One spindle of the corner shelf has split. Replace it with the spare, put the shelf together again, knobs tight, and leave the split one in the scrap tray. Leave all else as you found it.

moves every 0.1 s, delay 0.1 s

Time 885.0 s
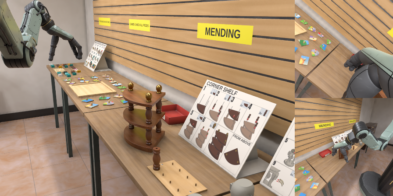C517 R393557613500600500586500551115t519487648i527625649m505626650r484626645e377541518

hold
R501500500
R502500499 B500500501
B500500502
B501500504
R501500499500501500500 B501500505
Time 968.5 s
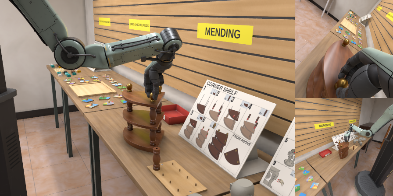C517 R505584531500600500463500593019t519537648i531575649m508575649r486552568e437535487

R500500500500482500500
R500500500499482500500
R500500500499486500500
R500499500500491500500
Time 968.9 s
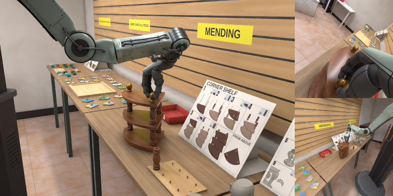C517 R505584531500600500439500579019t519537648i531575649m508575649r486552568e444529490

R500498500500495500500
R500497500
hold
hold
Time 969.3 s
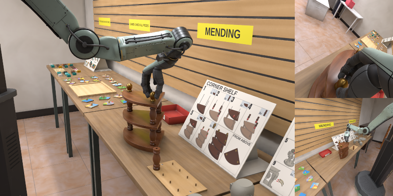C517 R505583531500600500432500573019t519537648i531575649m508575649r486552568e447528491

R500499500
R500496500
R500494500500501500500
R500494500500504500500
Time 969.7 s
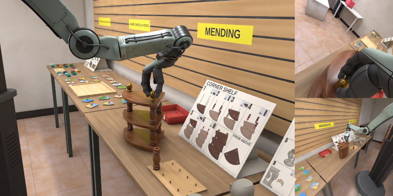C517 R505582531500600500432500573019t519537648i531575649m508575649r486552568e447528491

R500494500500507500500
R500492499500511500500
R499491499500515500500
R499490499500516500500
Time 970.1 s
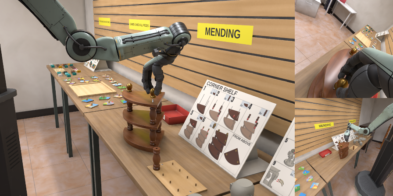C517 R505579531500600500443500582019t519537648i531575649m508575649r486552568e444529490

R500490500500516500500
R502490499500516500500
R502490498500516500500
R504490496501516500500
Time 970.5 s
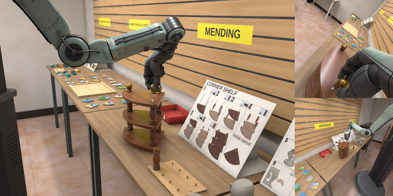C517 R506575531500600500465500594019t519537648i531575649m508575649r486552568e439533487

R505491495501516500500
R505490495500516500500t503519494
R505490495500516500500
R505490495500516500500
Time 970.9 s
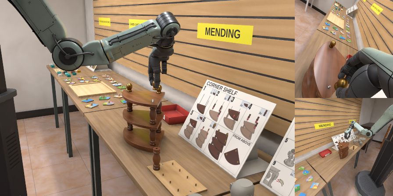C517 R508570529500600500490500599019t519537648i531575649m508575649r486552568e435536485

R505491495500515500500
R504492496500512500500
R503494498500508500500
R501497499500504500500
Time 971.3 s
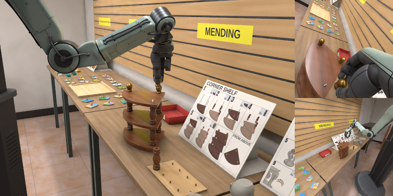C517 R510566527499600501511499599019t519537648i531575649m508575649r486552568e432538483

hold
hold
hold
R500505500e499505500
R500511500e499512500
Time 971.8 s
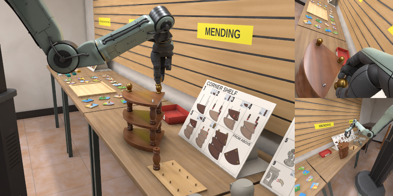C517 R510566527499600501513499599019t519537648i531575649m508575649r486552568e432538483

R500515500e499516500
R500512500e499513500
hold
hold
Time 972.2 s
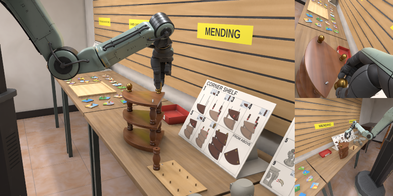C517 R510572527499600501513499599019t519537648i531575649m508575649r486552568e432544483

hold
hold
hold
R504502497500504500500
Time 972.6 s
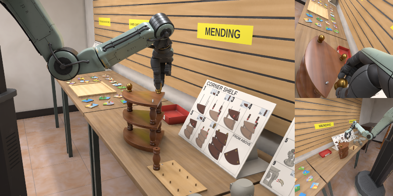C517 R510572527500600501513499599019t519537648i531575649m508575649r486552568e432544483

R509504493500508500500
R513505489500512499500
R516506486500516499500
R518506484500517500500
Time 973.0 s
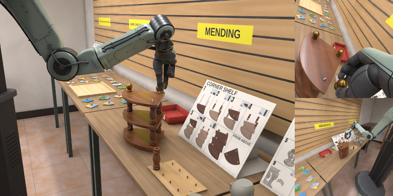C517 R514573524500600501524499597019t519537648i531575649m508575649r486552568e431544482

R519506484500517500500
R519506484499517499500
R518507484499517499500
R518507483500517499500
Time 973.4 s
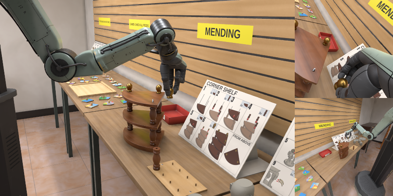C517 R522576517500600500549500587019t519537648i531575649m508575649r486552568e430544480

R517507483500516499500
R516510485500517499500
R515515487500516500500
R513524490499513500500
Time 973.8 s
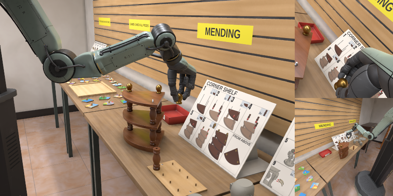C517 R530580510500600501570500572019t519537648i531575649m508575649r486552568e430545479

R511531492499509499500
R507539494i498490497
R503544496500501499500
R502545497
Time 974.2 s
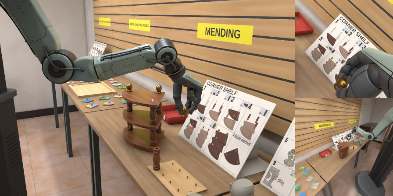C517 R535594506499600500579500561019t519537648i531575649m508575649r486552568e429545478

R502545498
R502545499
R501545499
R501543499
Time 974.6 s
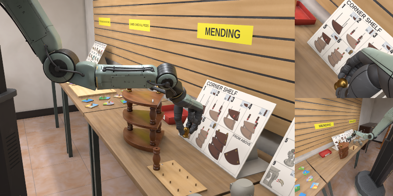C517 R536614505499600500579500561019t519537648i531575649m508575649r486552568e431544478

R500542500
R500534500
R500525500
R500513500
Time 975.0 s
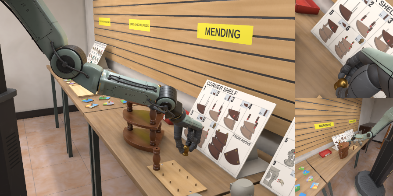C517 R537632504499600500579500561019t519537648i531575649m508575649r486552568e437541478

R499504500
hold
hold
R500501500
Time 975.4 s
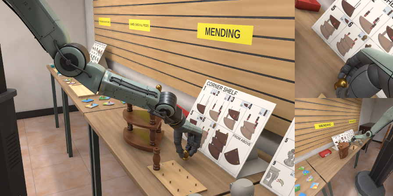C517 R537636504500600500579500561019t519537648i531575649m508575649r486552568e439540478

R501503500
R501505500
R500506500
R500505500
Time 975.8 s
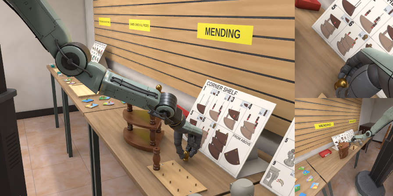C517 R537637504500600500579500561019t519537648i531575649m508575649r486552568e441539478

R500503500
hold
hold
R500500500
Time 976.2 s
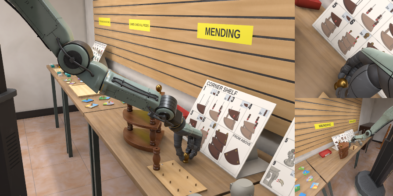C517 R537639504500600500579500561019t519537648i531575649m508575649r486552568e442538478

hold
hold
Rt502514496i498492497m500494498
Rt501505499i499497499m500498499
Rt500499500i500501500m500501500
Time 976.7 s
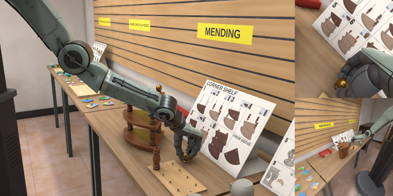C517 R537639504500600500579500561019t519537648i531575649m508575649r486552568e442538478

hold
Ri500501500m500501500
Rt500499500i500501500m500501500
Rt500498500i500503500m500503500
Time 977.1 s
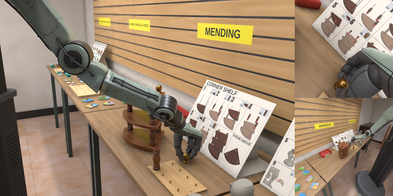C517 R537639504500600500579500561023t519535648i531577649m508577649r486552568e442538479

Rt500493500i500507500m500508500r500499503
Rt500489500i500510500m500511500r500499506
Rt500490500i500509500m500510500r500499506
Rr501499506
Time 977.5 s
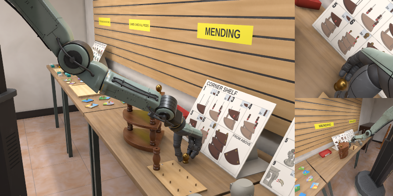C517 R537639504500600500579500561041t519527648i531586649m508586650r486551572e442538478

Rr501499505
Rr500498505
Rr500499503
hold
